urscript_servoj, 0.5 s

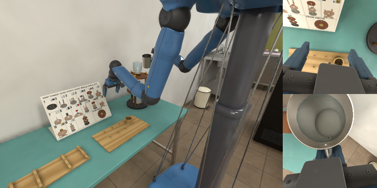R joints 3 33 98 6 -109 -57, 659 -228 394, 39 7 -92, 77 -57 28, 15. L joints 5 10 105 1 -93 -1, 566 257 244, 38 2 -93, 6 -100 0, 94. Torso joints 759. Base. Camera -312 683 662, 71 -57 -41, -62 -78 1
servoj([0.0567, 0.5764, 1.7135, 0.0970, -1.8937, -0.9873]) # right
rq_move(214) # right
servoj([0.0906, 0.1727, 1.8321, 0.0107, -1.6180, -0.0242]) # left
rq_move(0) # left
set_torso([0.759])
set_base([0.000, 0.000, 0.0000])

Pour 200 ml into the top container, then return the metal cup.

servoj([-0.0414, 0.6906, 1.5702, 0.0332, -1.8305, -0.9180]) # right
rq_move(255) # right
servoj([0.0912, 0.1702, 1.8369, 0.0105, -1.6192, -0.0253]) # left
set_base([0.000, 0.000, -0.0001])
